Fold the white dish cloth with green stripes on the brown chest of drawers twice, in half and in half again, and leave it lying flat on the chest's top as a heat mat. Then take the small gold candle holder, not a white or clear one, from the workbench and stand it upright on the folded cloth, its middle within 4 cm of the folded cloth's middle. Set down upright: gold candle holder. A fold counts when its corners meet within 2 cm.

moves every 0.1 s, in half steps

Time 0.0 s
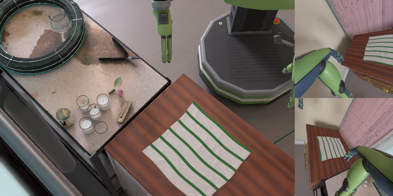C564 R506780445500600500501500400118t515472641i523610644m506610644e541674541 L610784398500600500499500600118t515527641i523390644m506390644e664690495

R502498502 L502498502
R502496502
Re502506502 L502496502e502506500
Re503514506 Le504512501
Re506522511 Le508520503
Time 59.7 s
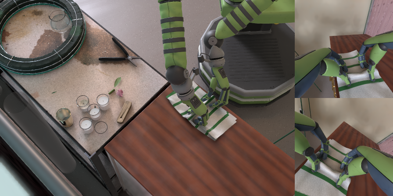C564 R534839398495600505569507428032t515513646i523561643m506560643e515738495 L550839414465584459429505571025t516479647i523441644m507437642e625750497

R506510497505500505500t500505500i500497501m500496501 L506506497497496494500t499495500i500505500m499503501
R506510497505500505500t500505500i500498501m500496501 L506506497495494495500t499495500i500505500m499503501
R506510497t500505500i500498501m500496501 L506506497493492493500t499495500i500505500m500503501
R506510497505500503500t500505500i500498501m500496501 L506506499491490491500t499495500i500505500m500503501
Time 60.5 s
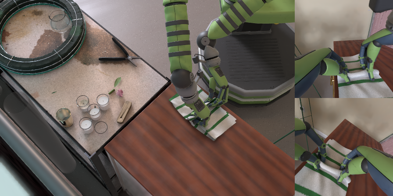C564 R536839396491599509568513428012t515522647i523550643m506548643e519737491 L551839412478583448424519563009t516472646i524452645m506446644e619757501

Rt500505500i500498501m500496501 L499504504477480477500i499508499m500505500
R504506501505500503500t500505500i500497501m500496500 L501506506484486484500t499496500m500506500
Rt500505500i500497501m500495500 L503506504i499503499m500505500
Rt500505500i501497501 Lt499500500m500506499
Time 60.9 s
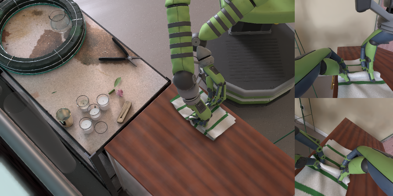C564 R536839396489599512568516428004t514525646i523545643m506543644e521737490 L551838412490578439422532553003t516472646i524455646m506452645e614768504

Rt501500500i500497501 Lm500507499
R501506504i500496501 Lm500507499
Rt501509500i499497498m500497498 Lt499494500i498506497m499502498
Rt501519500i498494496m500495497 Lt499485499i497511494m499504496
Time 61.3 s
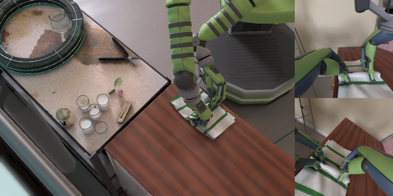C564 R536839396489599512568516428003t515524646i523541644m506541644e521737489 L551838412491578438422533553003t516473646i524455645m507455645e614768504

Rt501526499i497491494m499493496 Lt500476498i495515492m499507495
Rm499493496 Lt500475498i495516492
hold
Rt502524498
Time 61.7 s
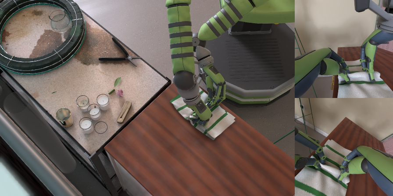C564 R536839396488599512568517428001t515526647i523543643m505541643e521737490 L551838412491578438422533553001t516471646i527457645m506454644e613768504

hold
R502502502t501523498 L504502499500500498500i492514493
R504482499495500495500t501522499i497490495 L506484499495500493500t500478498i492513494
R506456497488500488500t501521499i497491495m500494497 L508462497488500488500t500479498
R507424495481500482500t501520499 L509432495481500482500
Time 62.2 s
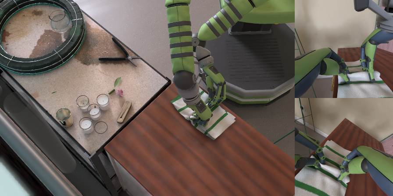C564 R537838395490599511568514428000t515527647i523543643m506541644e520737491 L552837411493577437423536552000t515471646i524456645m506454644e613768505

R509398495475500477500 L511406492477498479500t501486499i496510495m500506497
R513388490472500474500 L513398490474498475500t501491500i498508496m500504498
R514390486469500470500t501518498 L518400485472498474500
R520404481467498468500 L522412481474500475500t501491500
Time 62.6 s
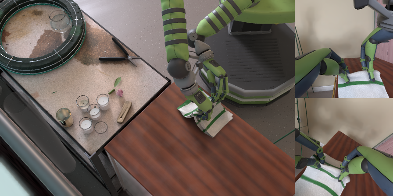C564 R539822393504600497569495427000t515527647i523544643m506541644e516733500 L554822409503569427428552546001t515472646i525457645m507454644e612766508

R521420479467498466500t501518499 L527424476477500477500
R525438474465498465500 L532440471479500481500
R528452472465498465500 L534454467481498482500
R530464469465500465500 L535464465484498484500e506502485
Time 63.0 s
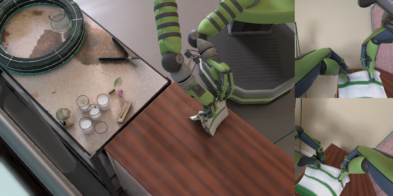C564 R544811388522595479566470431000t515527647i523544643m506541644e508738506 L558811404510559420435565539001t515472646i525457645m507454644e612764509

R530472469465500465500t501518499 L537470462484498486500
R530476469465500465500 L537474462484500486500
R530478469465500465500 L537474462484500486500
R530478469465498467500i497490495 L535476465486500486500
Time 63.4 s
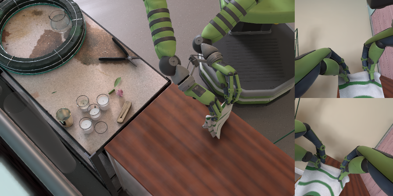C564 R549806382539584462558446439000t515528647i523544643m506541644e499752508 L564806398515551415440573533001t515472646i525457645m507454645e613763507

R528480470467500468500 L536476467486498488500
R525482474472500472500 L530480471488498490500
R518486481479500479500 L523484479491498491500
R513490490486500486500 L516490488
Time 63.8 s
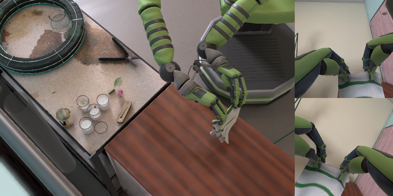C564 R554803377551570450548428449000t515528647i523544644m506541644e493770507 L569803392519544412445578528001t515472646i525457645m507454645e614764505

hold
hold
hold
hold
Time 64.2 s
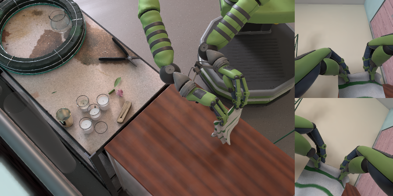C564 R554802376554566448546425452000t515528647i523544644m506541644e492774507 L570802392520543412446579527001t515472646i525457645m507454645e614764505

hold
hold
hold
hold
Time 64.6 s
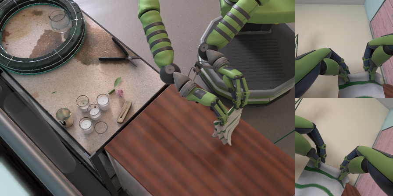C564 R555802376554566448546425452000t515528647i523544644m506541644e492774507 L570802392520543412446579527001t515472646i525457645m507454645e614764505

hold
hold
hold
hold
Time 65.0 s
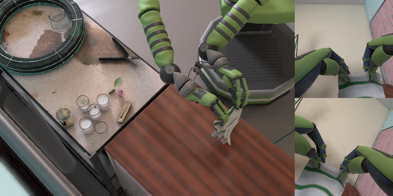C564 R555802376554566448546425452000t515528647i523544644m506541644e492774507 L570802392520543412446579527001t515472646i525457645m507454645e614764505

hold
hold
hold
hold
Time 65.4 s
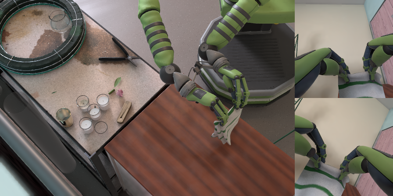C564 R555802376554566448546425452000t515528647i523544644m506541644e492774507 L570802392520543412446579527001t515472646i525457645m507454645e614764505

hold
hold
hold
hold
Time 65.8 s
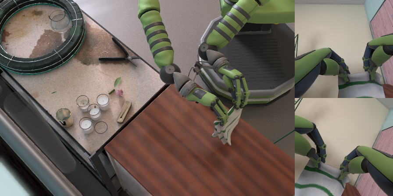C564 R555802376554566448546425452000t515528647i523544644m506541644e492774507 L570802392520543412446579527001t515472646i525457645m507454645e614764505

hold
hold
hold
hold
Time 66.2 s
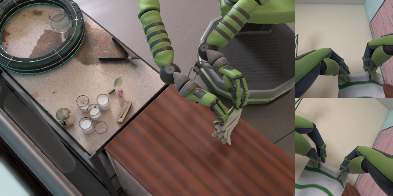C564 R555802376554566448546425452000t515528647i523544644m506541644e492774507 L570802392520543412446579527001t515472646i525457645m507454645e614764505

hold
hold
hold
hold
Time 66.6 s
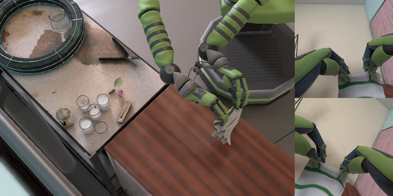C564 R555802376554566448546425452000t515528647i523544644m506541644e492774507 L570802392520543412446579527001t515472646i525457645m507454645e614764505

hold
hold
hold
R493516509495500497500 L495516511
R484534518493500495500 L485534520
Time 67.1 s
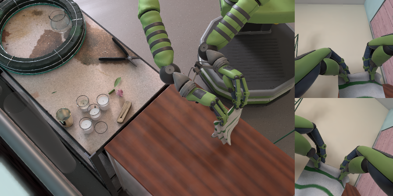C564 R554803376554566447545425452000t515528647i523544644m506541644e492774507 L570803392520543412445579527001t515472646i525457645m507454645e614764505

R470548532491500493500 L470548532
R460548544 L460548544
R451540553 L453540553
R446534558502500502500 L448534560500502502500
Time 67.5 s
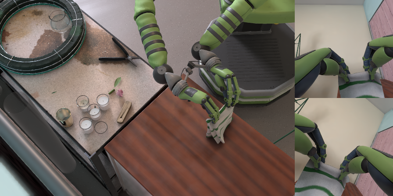C564 R548811383556562445543422455000t515528647i523544644m506541644e488784514 L563811398520543412446579527001t515472646i525457645m507454645e611772507

R444534558507500505500 L444534560503504504500
R444540558509498509500 L446540560505506505500
R447546556512498510500 L448550558509508509500
R449552556512498512500 L452554557510508511500
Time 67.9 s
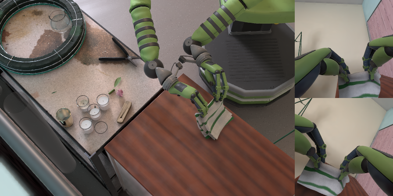C564 R539818392553567448547426451000t515528647i523544644m506541644e486782522 L554818407516546413444577531001t515472646i525457645m507454645e609779511

R451554553512500512500 L453554555512510514500
R451554553512500512500 L455554553515510518500
R451552551512500512500 L455552553517510522500
R451550551514500512500 L455548551519510523500
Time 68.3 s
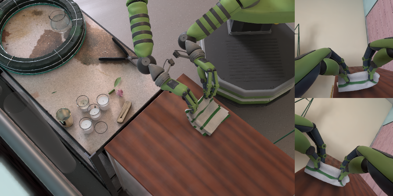C564 R530827400548574453551432447000t515528647i523544644m506541644e484779528 L546827416506554416439568540001t515472646i525457645m507454645e607782514

R453544551512500510500 L457544551519510523500
R454538549510500511500 L458538548519508523500
R456534547507500509500 L462532546519508523500
R458528544507500507500 L464526544517506522500
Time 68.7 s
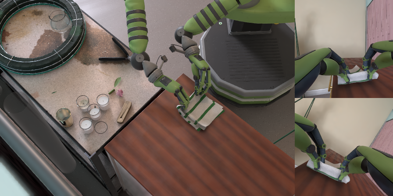C564 R523834407544579457555438444000t515528647i523544644m506541644e484777533 L538834423495563422433556549001t515472646i525457645m507454644e606782516

R463522540 L469518539515506520500
R470516532505500503500 L474514532512504516500
R481508521 L483508523
L492504513505502505500
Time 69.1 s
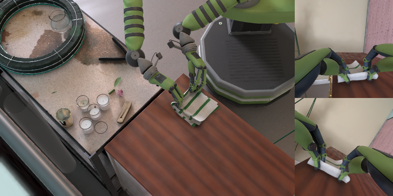C564 R518837412543580459556440442000t515528647i523544644m506541644e483776536 L533837428488567426429547553001t515472646i525457645m507454644e605781518

R497500505
hold
hold
hold
R505488495 L506488497495500497500
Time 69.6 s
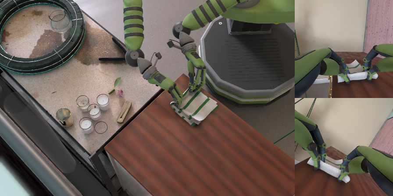C564 R517837412543580459556441442000t515528647i523544644m506541644e483776537 L533837428488567427430546554001t515472646i525457645m507454644e605780518

R511476490498502498500 L511476490490500489500
R516462482495504497500 L516462484485500482500
R521452477493504495500 L521450477481500477500
R524446470493506493500 L524444470478500475500
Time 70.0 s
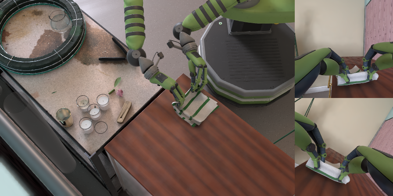C564 R519832409544579456554438442000t515528647i523544644m506541644e483775536 L535832425494562422434557550001t515472646i525457645m507454644e605781518

R529442466491506493500 L529440462476498475500t500490500
R533442461491506491500 L532440457476498475500t501488500i496509496m499505498
R535446459489506492500 L536440455477496477500t500491500i496507497m499504498
R536448456488508490500 L538442454479496479500
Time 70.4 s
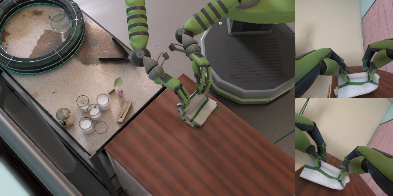C564 R524823403545574451549433444000t515528647i523544644m506541644e484775534 L541822418502552415443571542001t514472647i524456645m506454645e606780517

R536450456488508490500 L540444452481494480500
R536452456488508490500 L538450452486496484500e510492472
R533458461489508492500 L536454455488496490500i498508496
R531464465489508493500 L535460459491500493500
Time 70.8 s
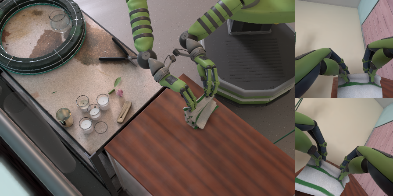C564 R530816396547569445543428446000t515528647i523544644m506541644e484778531 L547814410509545411448578534001t514472647i524457645m506454645e607778514

R526470470491506495500 L529466466
R520478481 L521476479
R511488490
hold
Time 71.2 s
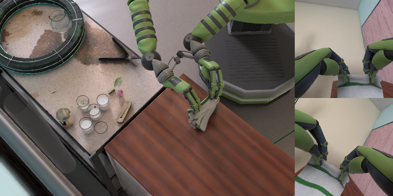C564 R533813392547567442540425447000t515528647i523544644m506541644e484780529 L549811406509543410449579533001t514472647i524457645m506454645e609774512

hold
hold
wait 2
R504496499500502500500 L506494499500502500500
R506494499500504500500 L510492497500504500500
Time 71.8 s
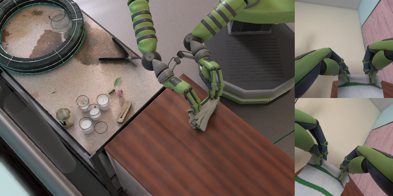C564 R533813392547566442540425447000t515528647i523544644m506541644e484780529 L550810406508543410449579534001t514472647i524457645m506454645e609774512

R508492497500506500500 L511488494500506500500
R508492499500506500500 L511488494
R506494499 L510490497500504500500
hold
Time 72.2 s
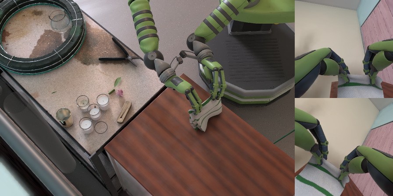C564 R534812391545567441538425446000t515528647i523544644m506541644e484780529 L551809404506543410450579535001t514472647i524457645m506454645e609769512

hold
hold
hold
hold
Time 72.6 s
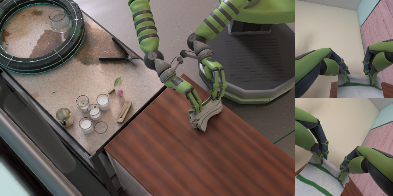C564 R534812391545566441538425446000t515528647i523544644m506541644e484780529 L551809404506543410450579535001t514472647i524457645m506454645e609769512

hold
hold
hold
hold
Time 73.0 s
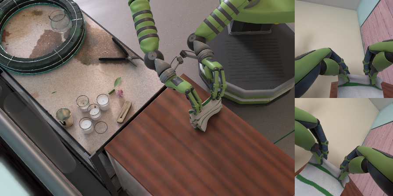C564 R534812391545566441538425446000t515528647i523544644m506541644e484780529 L551809404506543410450579535001t514472647i524457645m506454645e609769512

hold
hold
R497508508502502502500 L497510508
R490520516505502503500 L490522516
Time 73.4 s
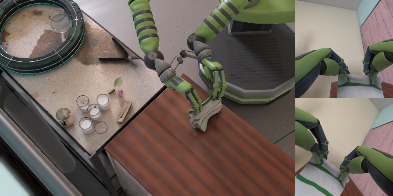C564 R533813392545567441538426445000t515528647i523544644m506541644e484780529 L551810405506543410450579535001t514472647i524457645m506454645e609769512

R483532523507502505500 L484538527500502502500
R478538527507500507500 L476542532503500504500
R474538530509498507500 L475546536505498503500
R474536530509496507500 L475542534505496503500
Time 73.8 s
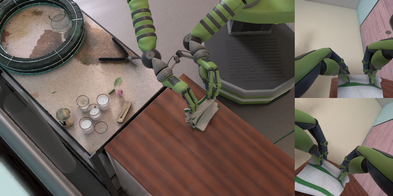C564 R530819396543571444541429442000t515528647i523544644m506541644e484779532 L547817409506545411449578536001t514472647i524457645m506454645e608775514

R481524523 L481530525
hold
hold
L503500504
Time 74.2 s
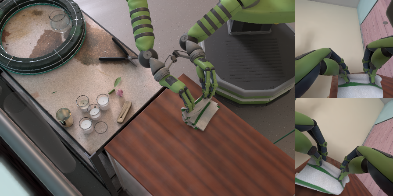C564 R527822398542573446542431441000t515528647i523544644m506541644e484778533 L545820411506546411448577536001t514472647i524457645m506454645e607781514

hold
hold
R493510509502498502500 L493510511505502505500
R484522518505496503500 L487524522509502509500
R478532527507494507500 L478536531514504514500
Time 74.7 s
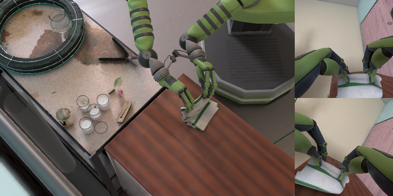C564 R527823399542573447543432441000t515528647i523544644m506541644e483778534 L544822412505548412447576538001t514472647i524457645m506454645e607781514

R474538532507494507500 L475542536517504518500
R474538530507492507500 L475542536521504521500
R474536530507492507500 L475540534521502523500
R476534528507490507500 L476538532523502523500
